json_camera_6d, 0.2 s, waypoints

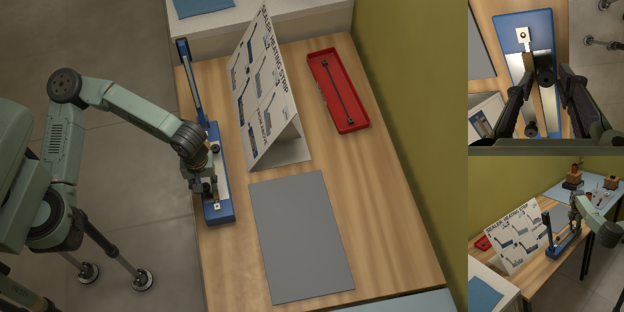R -81 82 1427, 11 50 86, -99 9 8, 38. Base. Camera 1351, -12 -49 -86
{"arm": {"position": [-0.081, 0.082, 1.427], "rotation": [0.043, 0.863, -0.503, -0.993, 0.093, 0.075], "gripper": 0.038}, "base": [0.000, 0.000, 0.000]}

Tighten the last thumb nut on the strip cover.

{"arm": {"position": [-0.081, 0.082, 1.427], "rotation": [0.464, 0.739, -0.488, -0.879, 0.454, -0.147], "gripper": 0.038}, "base": [0.000, 0.000, 0.000]}
